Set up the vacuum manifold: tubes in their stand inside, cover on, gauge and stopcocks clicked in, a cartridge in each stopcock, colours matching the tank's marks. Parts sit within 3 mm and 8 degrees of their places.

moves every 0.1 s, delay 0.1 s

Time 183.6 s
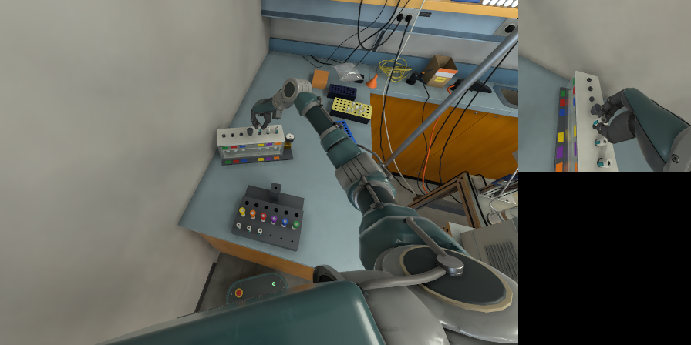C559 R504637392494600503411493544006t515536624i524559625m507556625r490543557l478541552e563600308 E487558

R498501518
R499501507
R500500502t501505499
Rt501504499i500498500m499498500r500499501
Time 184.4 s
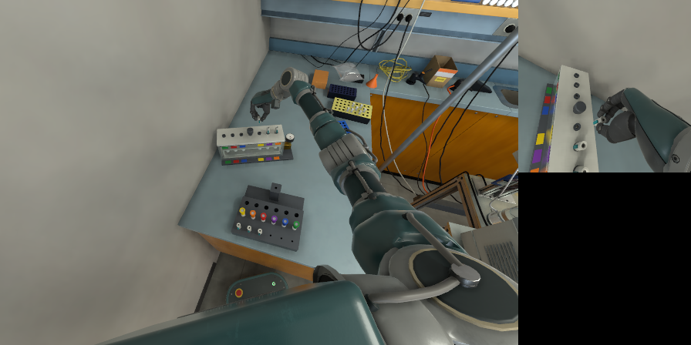C559 R503637402494600504410493543006t515536624i524559625m506555625r490542559l479541553e554593315 E487558

hold
hold
R500498497t500506499m500498499
hold
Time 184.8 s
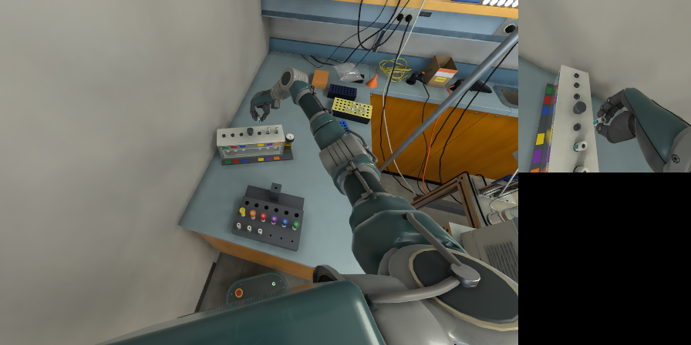C559 R503637402494600504410493543006t515535624i524559625m506555625r490541559l479540553e554593315 E487558

Ri499497499
hold
hold
R500500491499506501500
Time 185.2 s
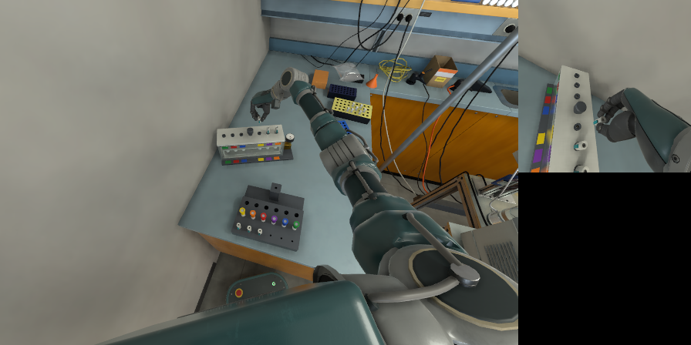C559 R503637402494600504410493543006t515536625i524559625m506555625r490541559l479540553e554593315 E487558

R501501485498512503500
R502503482498514504500
R502503484499513503500t500506498m500497499r499501499
R501506488499510502500t500507498l500501499
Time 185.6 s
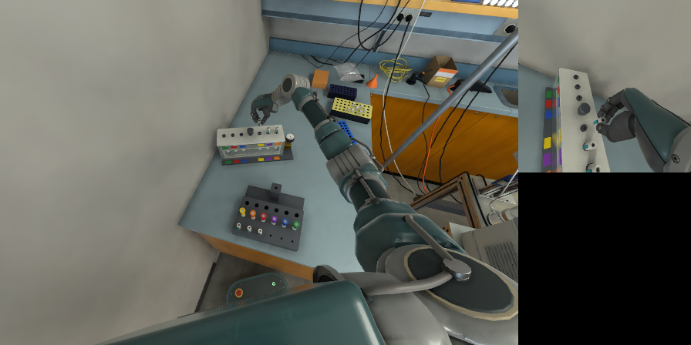C559 R504638397491600502417491556006t515536625i524559625m506555625r490541559l479540553e561600308 E487558

R500506492499507501500r500501498
R499506495
R499505497500501501500
R499506498
